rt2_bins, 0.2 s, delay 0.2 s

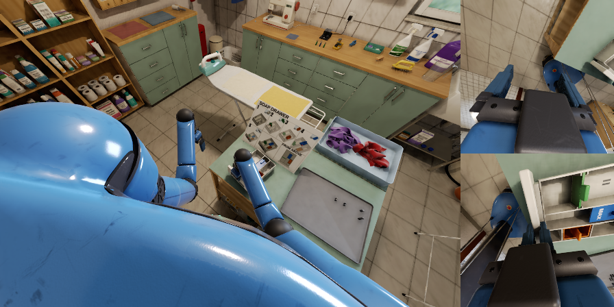R 412 134 101, -1 0 -100, 93 -37 -1, 14. L 440 429 182, 0 0 -100, 0 -100 0, 94. Base. Camera 91 31 905, 46 23 -86, 45 -89 0

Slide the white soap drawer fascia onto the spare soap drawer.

0 128 128 122 128 128 128 255 128 128 128 128 128 128 0 128 128 128
